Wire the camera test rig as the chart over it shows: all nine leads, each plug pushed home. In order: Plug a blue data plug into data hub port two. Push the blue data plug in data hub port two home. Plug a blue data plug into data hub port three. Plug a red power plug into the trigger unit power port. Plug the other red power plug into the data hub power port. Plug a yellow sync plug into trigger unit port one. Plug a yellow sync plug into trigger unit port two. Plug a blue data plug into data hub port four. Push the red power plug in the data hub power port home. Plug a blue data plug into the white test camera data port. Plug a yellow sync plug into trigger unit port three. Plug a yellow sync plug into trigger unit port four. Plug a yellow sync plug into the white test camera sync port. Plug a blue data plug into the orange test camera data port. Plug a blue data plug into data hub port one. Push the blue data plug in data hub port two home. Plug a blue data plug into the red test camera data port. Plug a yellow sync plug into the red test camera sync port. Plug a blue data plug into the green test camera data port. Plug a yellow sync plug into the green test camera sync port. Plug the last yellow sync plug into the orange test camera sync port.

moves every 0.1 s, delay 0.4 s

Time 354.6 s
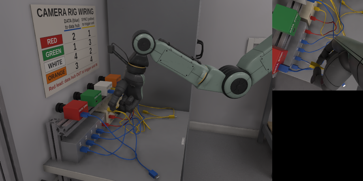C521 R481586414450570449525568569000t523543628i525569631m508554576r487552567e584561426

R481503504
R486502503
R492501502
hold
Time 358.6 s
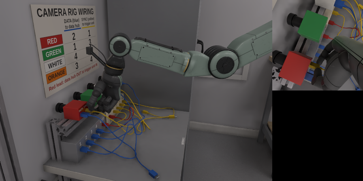C521 R461588419450569448521568570003t520541628i524572631m508554576r487552568e572545429

R534499487511483505500m500499505
R536502483514478506500m500500502
R530504483516475506500m500500502r500500501
R519504486516473507500
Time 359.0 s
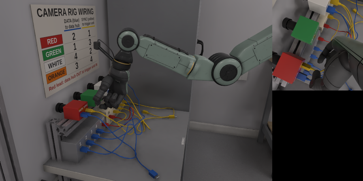C521 R469584421451570448517566573012t522534629i523578631m508554584r487549577e577553429

R510504488515471507500
R505504490514471507500
R505503489512470507500
R509503488511470506500
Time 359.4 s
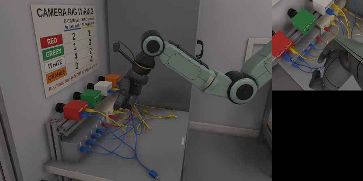C521 R484585414461577449487550586012t522535629i523578631m508553589r487548579e590567425

R513503488510470506500
R515504488508469506500
R516504487507469506500
R517504487506469505500
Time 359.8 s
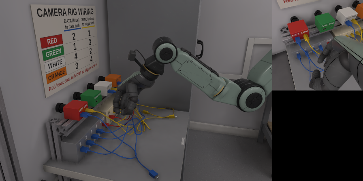C521 R488587410475584452444528578011t522535629i523578631m508552590r487548580e598574424

R518504486504468504500
R519503486503468504500
R519504487502468504500
R518505487501467503500
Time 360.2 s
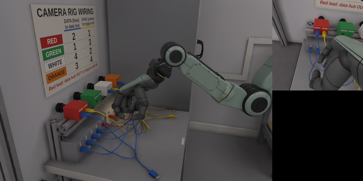C521 R495588404489589456412512546011t522535629i523578631m508552590r487548580e604579427

R518505486499467503500
R518504486498468503500
R516509488497471501500
R513517490497476501500
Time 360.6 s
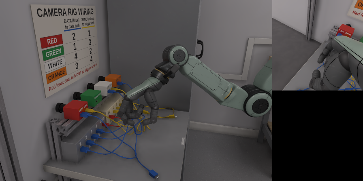C521 R504590398504592460400503499011t522535629i523578631m508552590r487548580e607581430

R509528493498483500500
R505540497499492500500
R502544499
R501541500500500500500
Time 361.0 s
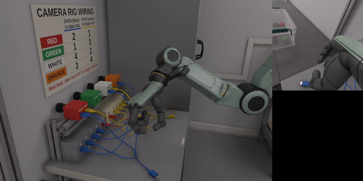C521 R512593392518592464412498452011t522535629i523578631m508552590r487548580e605579432

R500528501500500500500
R500512501
hold
hold
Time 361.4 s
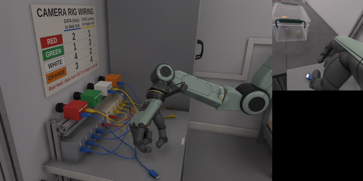C521 R515609390523591466421497439011t522535629i523578631m508552590r487548580e607580432

R500501499
R497511497499502499500
R495521496498504498500
R496524498
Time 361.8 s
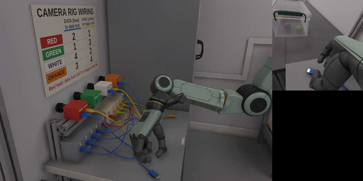C521 R515617390523591466421497438011t522535629i523578631m508552590r487548580e608581432

R499522500
R500518500500501500500
R501514500
R501507500
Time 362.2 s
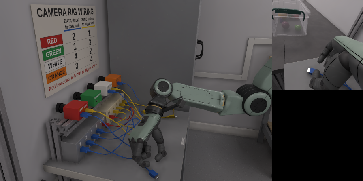C521 R514621389524590464419497441011t522535629i523578631m508552590r487548580e608581432

R500502500
hold
Rt499500500
Rt499501500i500498500
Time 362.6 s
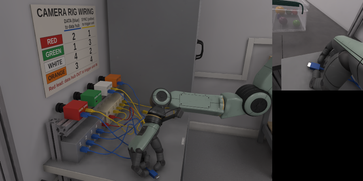C521 R514630389524590463419497442011t522535629i523578631m508552590r487548580e608581432

Rt499505500i501495500
hold
Ri500495500
Ri500495500
Ri500499500
Rt500499499i501498498m500500499
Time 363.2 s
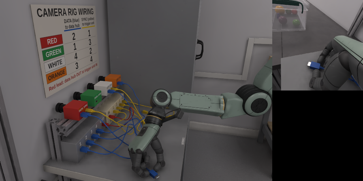C521 R514630389523590463419497442008t523537628i524575631m508552590r487548580e608581432

Rt500503498i501495497m500500497r500501497
Rt501507496i502491495m500499496r500500496
Rt500506498i501493497m500500496
Rt500504499i501495498m500500496r500500497
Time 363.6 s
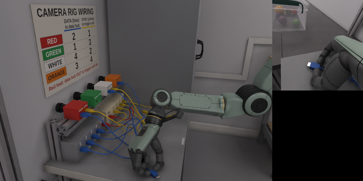C521 R513630389523590463419497442004t523539629i524572631m508552590r487548580e608581432

Rt500501500i500498499m500500496r500500497
Rm500500496r500500497
Rm500500496r500500497
Rt500504499i501496499m500500496r500501497
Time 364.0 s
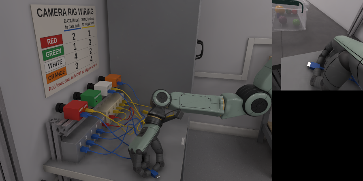C521 R514630389523590463419497442003t523539627i525571630m508552585r487548576e608581432

hold
R500495500m500501497r500501497
R500489500
R501482501501503500500
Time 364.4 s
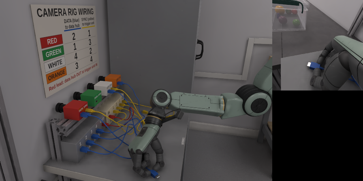C521 R513630389523590463419497442004t523539627i524571630m508552580r487549572e608581432

R502478503503507500500i500495498m500501499r500501498
R504478506506514500500m500501499
R505477509508520499500t501505498i501494497r500502499
R506478511509525499500t501506498i501493497
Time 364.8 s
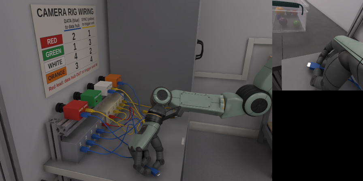C521 R514627389523590463418498443004t523539628i525571631m508553577r487550569e608581432

R506479512510527500500t501508497i501492496
R505481514509528501500t501509497i501491496
R503483515507529502500t501510496i502490495
R502484516506529502500
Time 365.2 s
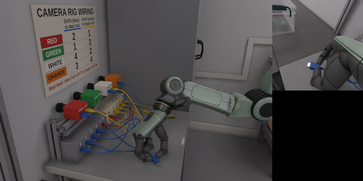C521 R515617393515593467406503465004t523539628i524570630m508554576r487551567e615585431

R501485516506529502500
R500485516506529503500
R501486516505529503500
R501486515505529503500
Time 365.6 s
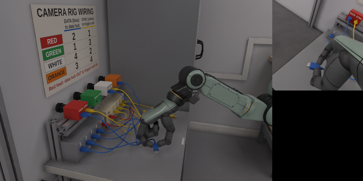C521 R516609399500597475400503509004t523539628i524570631m508554576r487552568e624589427

R499486515505529503500
R496487515503529504500
R494489515501529506500
R493490515499529508500
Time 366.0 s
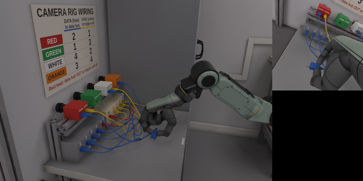C521 R516603407487598485414496551004t523539628i524570631m508554576r487552568e626589424

R492491514498529508500
R491490514498528508500
R491491514498528509500
R490492514497528509500
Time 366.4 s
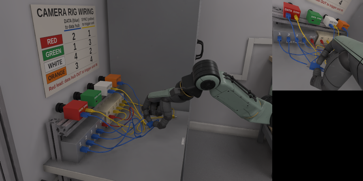C521 R514597414474597496446489583004t523539628i524570631m508554576r487552568e621587419

R489491514497527509500
R486491514497524508500
R483492514497521508500
R480494515497518507500
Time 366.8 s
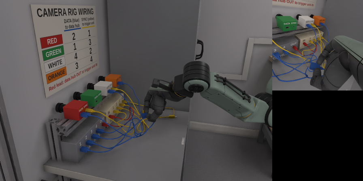C521 R510593421461592506488489599004t523539628i524570631m508554576r487552568e614583415

R479495514497514507500
R487496508497508504500
R496498503499502501500
Rt501508497i501492495
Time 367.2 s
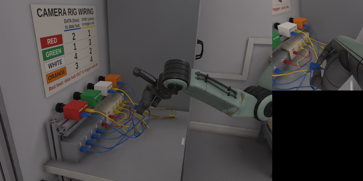C521 R503589428453587517525495597004t523539628i524570631m508554576r487552568e603576413

Rt501504499i501495497
R499500500t501503499
R488501504i501496498
R477502508
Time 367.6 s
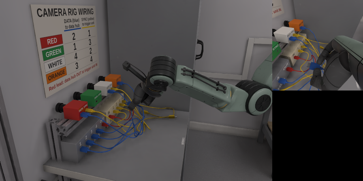C521 R498587431451585520535499594004t523539628i524570631m508554576r487552568e596571413

R472502509t501505499i501495498
R471501509t501506498i501494497
R472501509t501507498i501493497
R473501509t501508497i501492496
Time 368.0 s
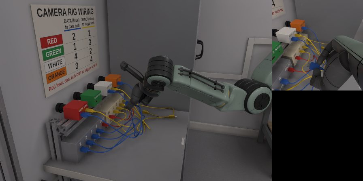C521 R494588432451585520535498594004t523539628i524570630m508554576r487552568e595569413

R474501509500500500500i502491496
R475501508t501509496i502490495
R480501506
R485501504t501511496i502489495
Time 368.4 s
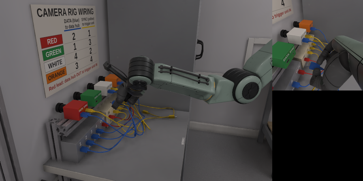C521 R481589436451585520535498594004t523539628i524570631m508554576r487552568e585561414

R492501502
R498500501
Rt501509497i501491495
Rt501505498i500494496
